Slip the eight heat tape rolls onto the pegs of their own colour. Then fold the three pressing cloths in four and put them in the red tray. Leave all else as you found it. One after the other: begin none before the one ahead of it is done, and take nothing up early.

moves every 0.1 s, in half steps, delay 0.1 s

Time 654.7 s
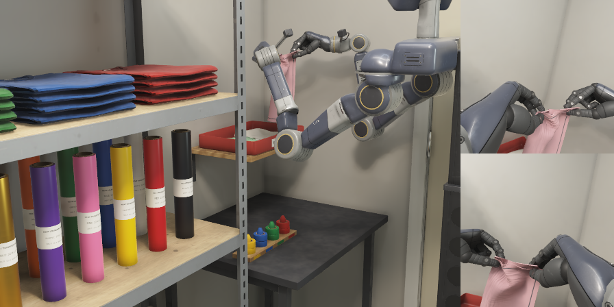C513 R555526777419558504451429552000t515538625i523549625m504550626r490543556l478542551e621591758 L538529762549541577559550437000t515458622i523445624m505447624r490457556l478459551e544587664

hold
hold
hold
hold
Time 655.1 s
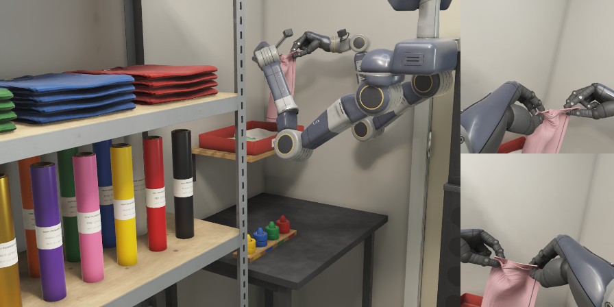C513 R555526777419558504451429552000t515538625i523549625m504550626r490543556l478542551e621591758 L538529762549541577559550437000t515458622i523445624m505447624r490457556l478459551e544587664

hold
hold
hold
hold
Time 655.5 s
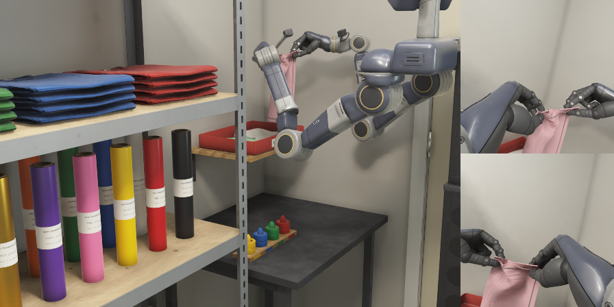C513 R555526777419558504451429552000t515538625i523549625m504550626r490543556l478542551e621591758 L538529762549541577559550437000t515458622i523445624m505447624r490457556l478459551e544587664

hold
hold
R504506500 L502506498
R506514500 L504514498
